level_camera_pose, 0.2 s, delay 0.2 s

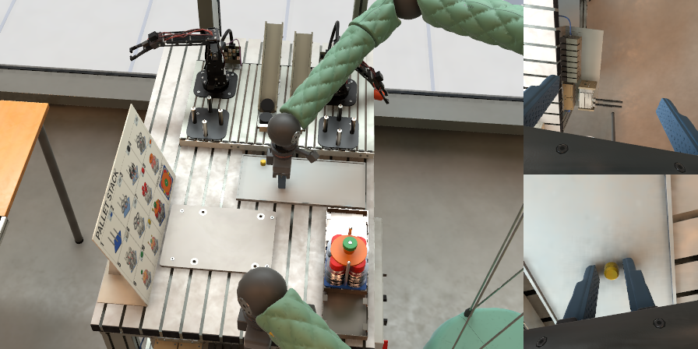R 54 1608 1279, 0 100 0, -10 0 -99, 28. L -2 1324 636, 0 100 0, -20 0 -98, 110. Base. Camera 1601, 0 78 63, 100 0 0
R513902570500600500490500401028 L500831409500600500480500402110 B500500500

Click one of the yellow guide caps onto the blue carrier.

R513902570500600500490500401000
